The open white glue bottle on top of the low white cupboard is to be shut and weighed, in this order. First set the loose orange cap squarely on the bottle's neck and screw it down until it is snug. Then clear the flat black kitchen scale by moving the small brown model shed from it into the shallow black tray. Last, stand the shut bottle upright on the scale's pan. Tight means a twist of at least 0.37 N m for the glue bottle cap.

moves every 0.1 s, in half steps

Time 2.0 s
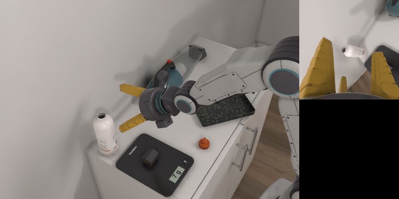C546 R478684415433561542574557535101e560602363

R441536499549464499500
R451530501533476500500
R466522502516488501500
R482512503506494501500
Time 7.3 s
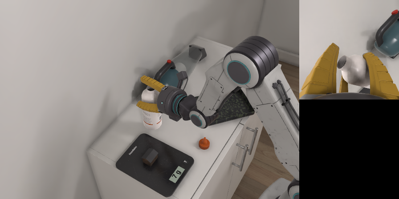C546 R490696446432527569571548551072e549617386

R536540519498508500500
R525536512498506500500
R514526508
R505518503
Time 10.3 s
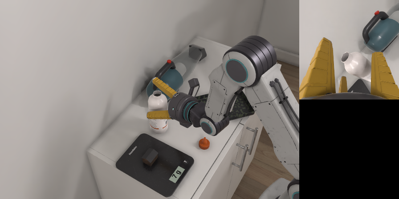C546 R498701444435529570573548548101e550618388

R547470458489500486494
R548482462483500477500
R549498468478500470488
R550514474473500465500
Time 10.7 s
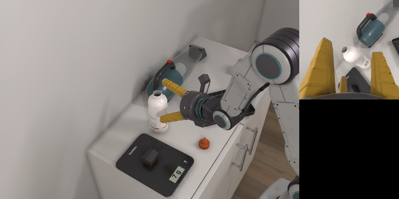C546 R509696435441547566581540543101e562606376

R549526478470498461482
R546532483468498459500
R544538485466498460486
R542542486466496462500
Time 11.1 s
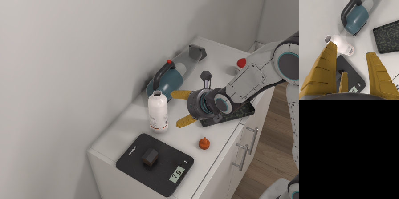C546 R518702431456572553589527538082e568602371

R540546486467496464491
R539548489465496464500
R539548489463494464492
R539548489463494466500
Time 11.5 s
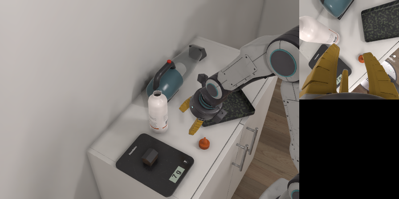C546 R526711428476592531593512536069e566605376

R537548489464496470494
R535548489467496476500
R531546490474498481500
R525536493484500489500
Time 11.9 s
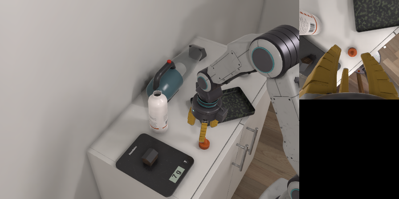C546 R535723425497600504593501537061e561612387

R517526495491500494500
R507514497
R502504500
hold
hold
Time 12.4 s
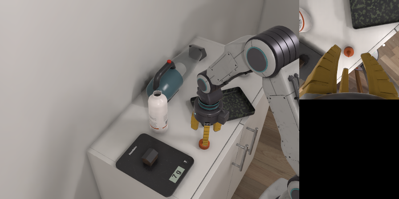C546 R537726424500600500593500537061e560614389

R500506500500500500503
R500514498500500500496
R500526498
R498534498500500500493
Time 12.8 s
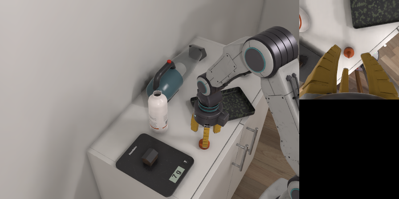C546 R537729424500600500593500537064e559615391

R498540498
R500542498
R500536500
R500526500500500500460
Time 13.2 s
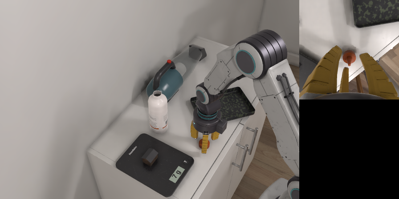C546 R537738423500600500593500537056e556620395

R500516500500500500460
R500508500500500500460
R502504500500500500460
R502502500500500500463
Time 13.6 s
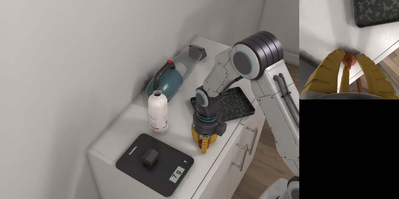C546 R537740423500600500593500538036e555622396

hold
R500504500500500500500
hold
hold
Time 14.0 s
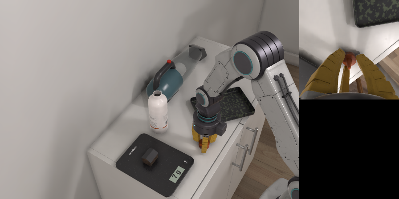C546 R537740423500600500593500538034e555621396

R500496500
R498484500500498500500
R493462503
R485440507500498500500
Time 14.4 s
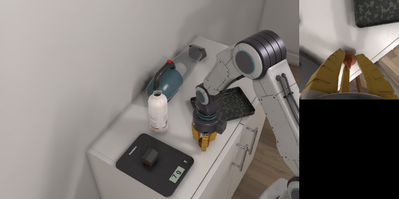C546 R536736424500600500592500538034e556619394

R475422509500496500500
R466410513500494500500
R458406516500492500500
R451408520500492500500
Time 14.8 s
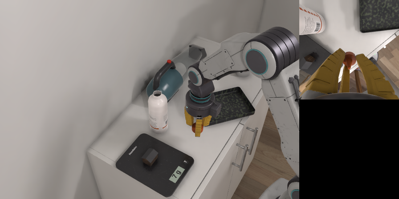C546 R530720426500600500591500541034e559612386

R445414521500492500500
R439418522500492498500
R434424525498490498500
R428432528500490500500
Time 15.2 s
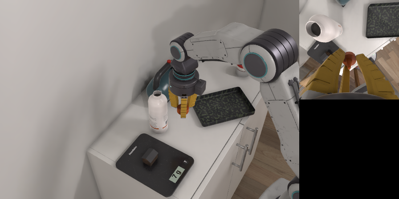C546 R516699431500600500588500548034e556613384

R428446528500492500500
R432460525500492500500
R447478520500494500500
R466490515
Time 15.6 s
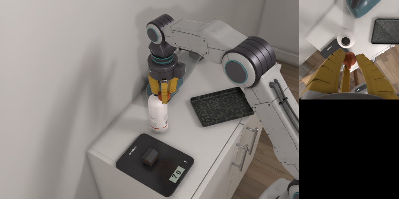C546 R503690435500600500585500553034e548620389

R483498507
R494500503
hold
R502500502500498500500
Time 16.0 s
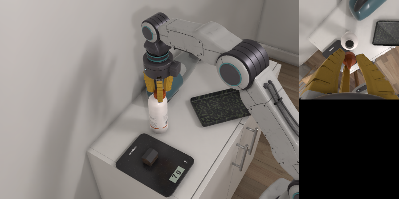C546 R500689437500600500585500553034e546622390

hold
hold
R499502506500502500500
R497504515
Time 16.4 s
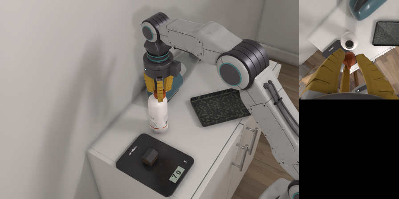C546 R500689437500600500585500553034e546623390

R495506525500502500500
R492510532500504500500
R493514528
R496518519
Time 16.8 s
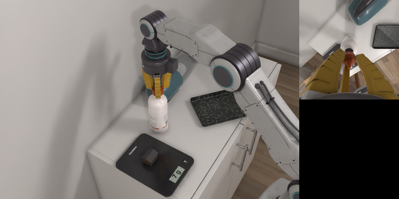C546 R498691442500600500586500552034e543629395

R498518511
R499520506
R500522502
R500520500
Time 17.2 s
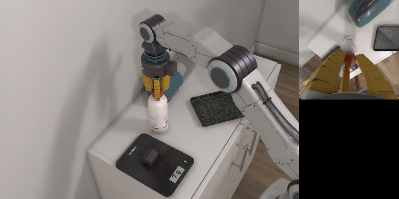C546 R498696445500600500586500552034e543631396

R500514500
R502510500
R502512500500502500500
hold
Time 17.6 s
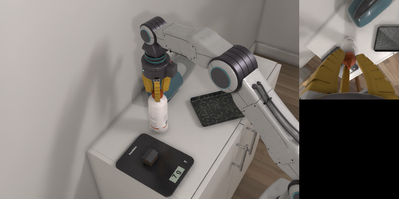C546 R498697445500600500586500551034e543630396

R500510500500500500500
hold
R502510498500508500500
R502510498500546500500
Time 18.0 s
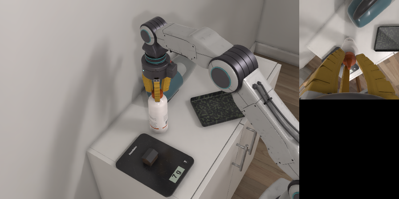C546 R498697445500600501587500549034e543630396

R500510500498588500500
R500510500498608498500
R500510500498612500500
R502510498500614500500
